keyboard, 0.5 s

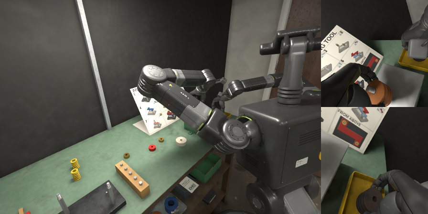R 357 510 967, 0 100 1, -43 -1 90, 47, tips 15 14 124, 24 76 126, 6 76 125, -10 43 56, -22 42 51. L 201 407 847, 0 100 0, 17 0 -99, 47, tips 15 -16 124, 24 -77 125, 6 -78 125, -10 -43 56, -22 -42 51. Base. Camera 553, -3 42 91, 100 7 0

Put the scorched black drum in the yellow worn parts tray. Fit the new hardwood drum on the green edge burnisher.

R> x15 thumb -1 1 0 L> f10 w1 x15 thumb 0 -5 -1 index -1 2 0 middle 0 2 -1
